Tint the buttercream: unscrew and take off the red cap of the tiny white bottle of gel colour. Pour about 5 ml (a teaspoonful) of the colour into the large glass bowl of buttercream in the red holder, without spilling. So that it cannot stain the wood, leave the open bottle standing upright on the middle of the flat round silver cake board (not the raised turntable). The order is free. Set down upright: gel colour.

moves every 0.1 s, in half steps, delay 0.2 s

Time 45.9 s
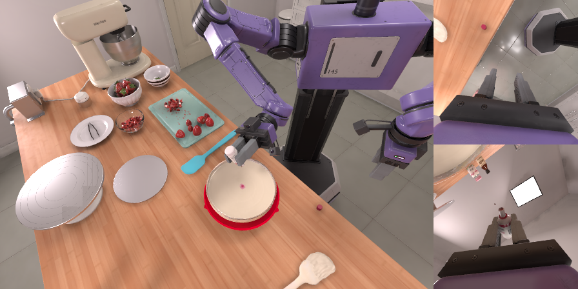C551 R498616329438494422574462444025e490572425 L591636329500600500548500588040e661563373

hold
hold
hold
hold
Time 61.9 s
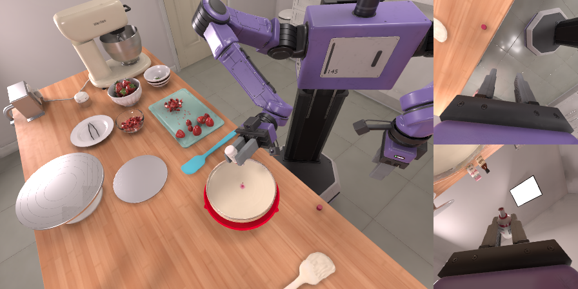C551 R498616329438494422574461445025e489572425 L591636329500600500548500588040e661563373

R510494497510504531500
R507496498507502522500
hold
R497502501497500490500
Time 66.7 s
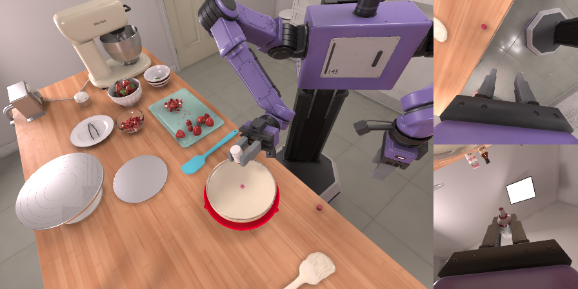C551 R500615328438487423578481441025e495567421 L592636329500600500548500588040e661563373

R490504503490496469500
R493502502492498480500
hold
R504498499503500510500
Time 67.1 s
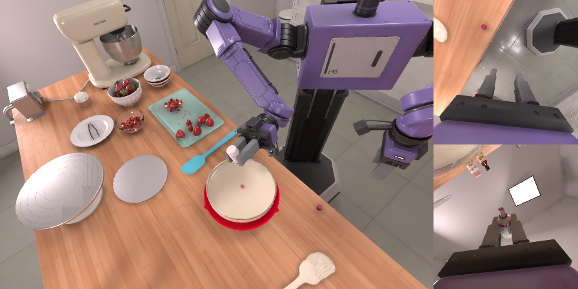C551 R499616329438493422574463444025e489572425 L591636329500600500548500588040e661563373

R509496499509502522500
R511494498512502532500e528476474
R510494497510504531500e529478472
R507496498507502522500
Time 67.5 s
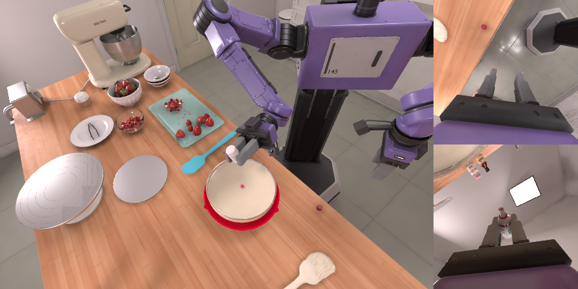C551 R499616329438491422576469443025e492569423 L592636329500600500548500588040e661563373

R503498499504502508500
R497502501497500490500
R492502504491498478500
R490506505487496470500
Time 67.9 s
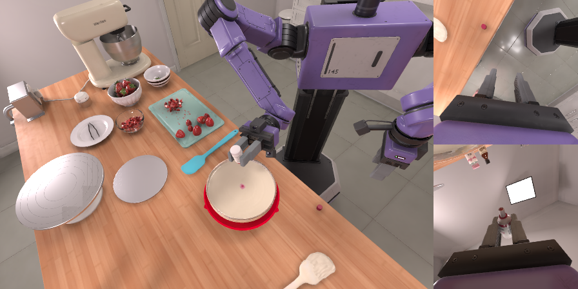C551 R500615328438487422578481441025e494568421 L592636329500600500548500588040e661563373

R490504503488496468500
R493504502493498478500
R498500499
R504498499503500510500
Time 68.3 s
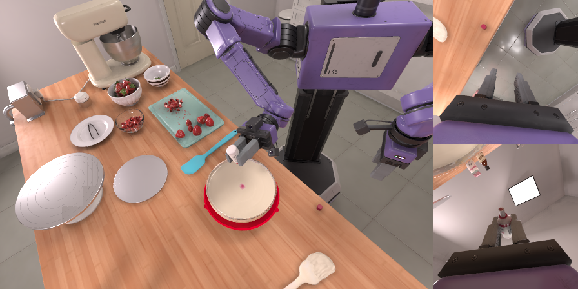C551 R499616329438493422574463444025e489572425 L591636329500600500548500588040e661563373

R510494497509502524500
R510494497512502532500
R510494497512504532500e529476472
R507496498507502522500
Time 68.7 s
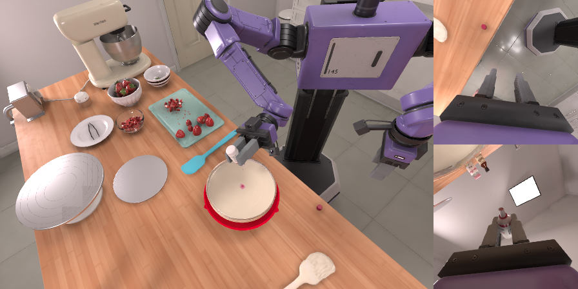C551 R499616329438491422576470443025e492569423 L592636329500600500548500588040e661563373

R504498499502502507500
R497502501495500490500
R492504504491498476500
R490506505490496469500
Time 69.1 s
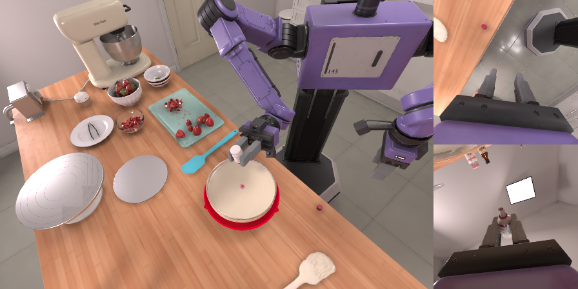C551 R500615328438487422578480441025e494568421 L592636329500600500548500588040e661563373

R490504505490496469500
R493502502492498480500
hold
R504498499503500510500
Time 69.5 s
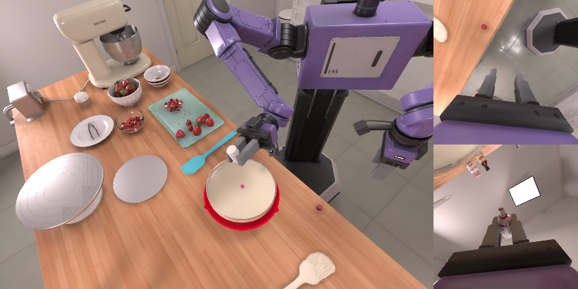C551 R499616329438493422574463444025e489572426 L591636329500600500548500588040e661563373

R509496499509502522500
R511494498512504532500
R510494495510504531500e531476471
R508496496507502522500e519486481
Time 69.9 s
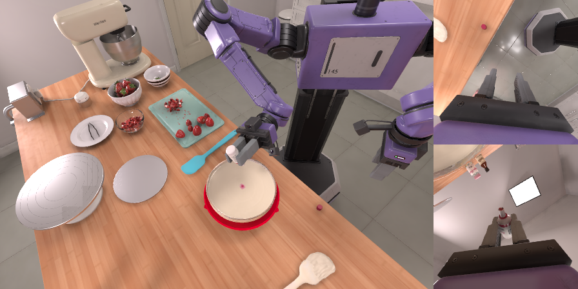C551 R499616329438491422576469443025e492569423 L592636329500600500548500588040e661563373

hold
R497500503497500490500
R492504506491498476500
R490504505488496468500
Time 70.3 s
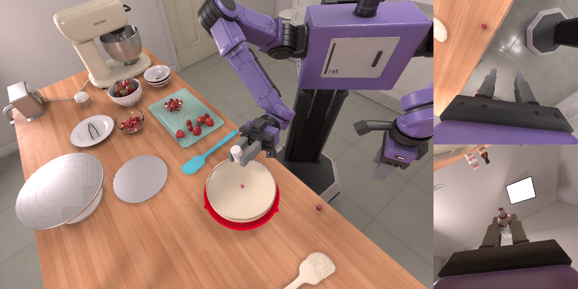C551 R500615328438487422578481441025e494567421 L592636329500600500548500588040e661563373

R490506503489496471500
R493502502492498480500
hold
R504498499503500510500
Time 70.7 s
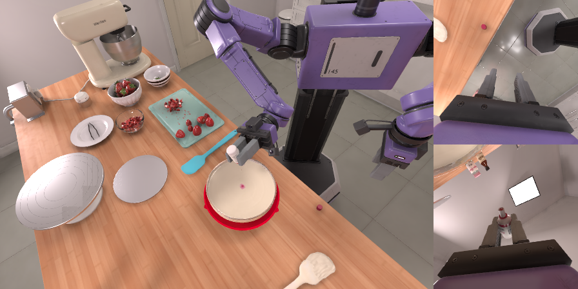C551 R499616329438493422574463444025e489572425 L591636329500600500548500588040e661563373

R510496497509502522500
R511494498512504532500e529476472
R510494497510504531500
R507496498507502522500
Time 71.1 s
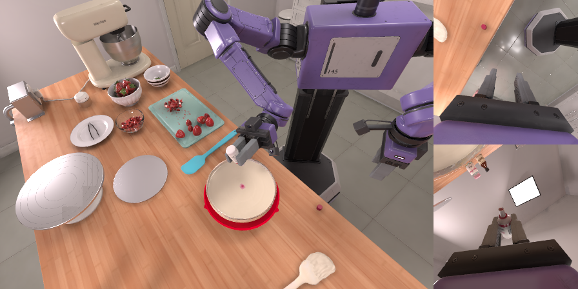C551 R499616329438491422576470443025e492569423 L592636329500600500548500588040e661563373

R503498499504500508500
R497500501497500490500
R492504504491498476500
R490506505488498468500
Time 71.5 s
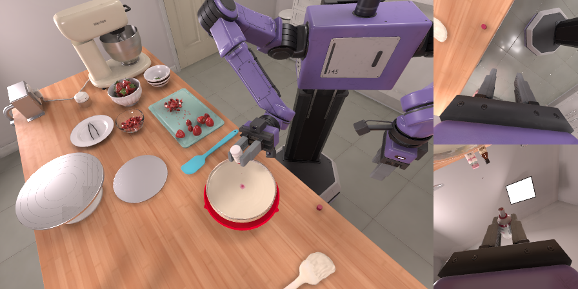C551 R500615328439487422579481441025e494568421 L592636329500600500548500588040e661563373

R490506503490496469500
R493502502492498480500
R497500501
R504496499503500510500
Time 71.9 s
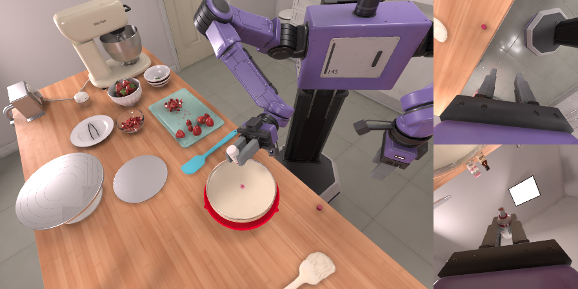C551 R499616329438493422574463444025e489572426 L592636329500600500548500588040e661563373

R507496498507502522500
R507496498508502520500
hold
hold
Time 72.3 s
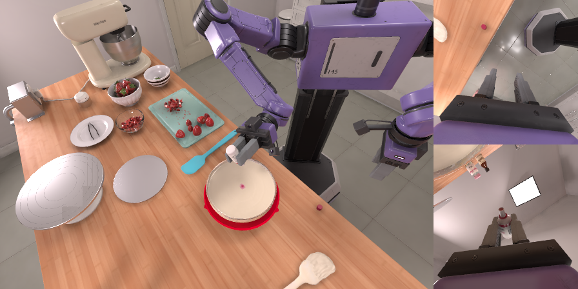C551 R499616329438491422576469443025e492570423 L592636329500600500548500588040e661563373

hold
hold
hold
hold
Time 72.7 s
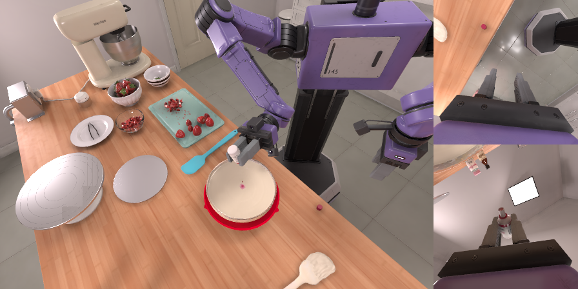C551 R499615329438491422576471442025e492569423 L591636329500600500548500588040e661563373

hold
R497500503492500491500
R492504506482502479500
R488508511467506459500e475536504
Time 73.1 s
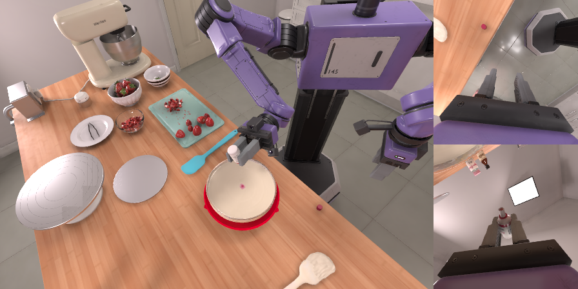C551 R499615329438491422576471442025e492570423 L592636329500600500548500588040e661563373

R482514515456508443500e473544505
R479520518448510429500e470550509
R482524517443510426500e471550509
R486526516444510424500
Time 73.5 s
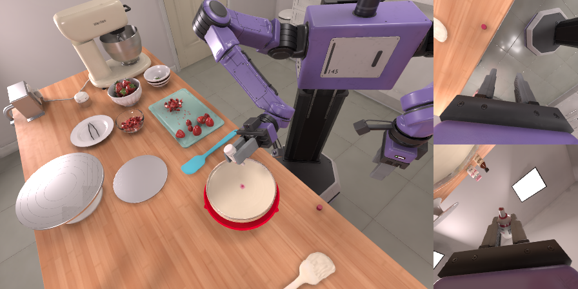C551 R497617331433493426562439450025e487577425 L592636329500600500548500588040e661563373

R489530513443510426500
R492532510443510426500
R497534508442510423500
R503534503442510423500
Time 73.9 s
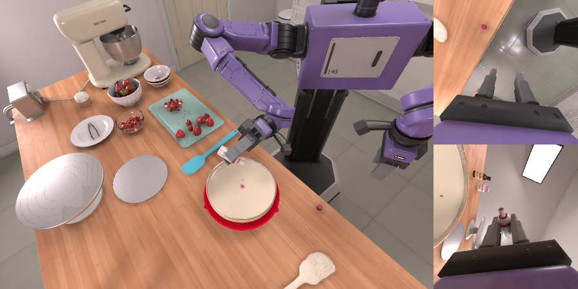C551 R494622333426502432520405476025e483586426 L592636329500600500548500588040e661563373

R506534500442510423500
R510532497444510424500
R513530494444510424500
R518528491442510423500
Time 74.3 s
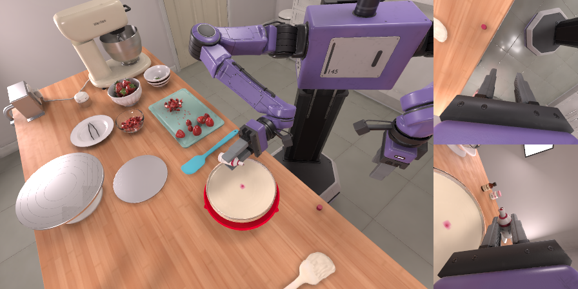C551 R495629334426514435471405513025e481592427 L592636329500600500548500588040e661563373

R521526488442510423500
R524522485442510423500
R524516485444510424500
R513510487447510431500
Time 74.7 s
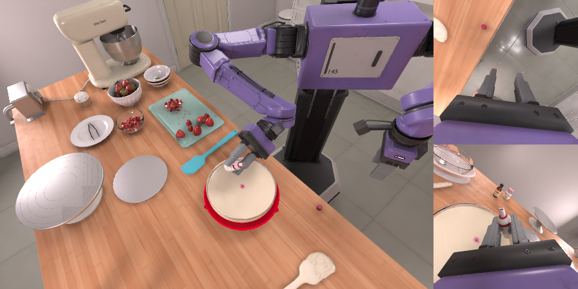C551 R498634332431525432433441545025e480597428 L592636329500600500548500588040e661563373

R496506492453510440500
R458504505468510457500
R422502518481510475500
R393502529491510490500
